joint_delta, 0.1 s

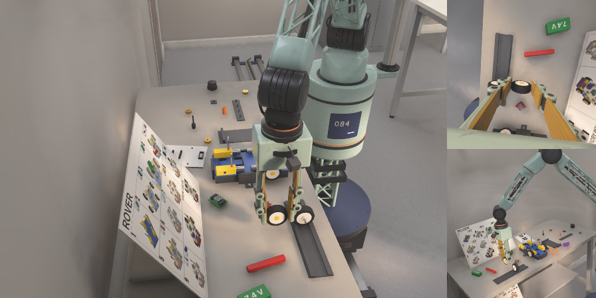R joints 30 41 98 1 40 -32, 729 -402 81, 2 1 -100, 1 -100 0, 56. Torso joints 104. Base. Camera 1445 -585 798, -81 6 -58, 9 100 -3

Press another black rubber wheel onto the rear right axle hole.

R536483534487492475488 B500500500
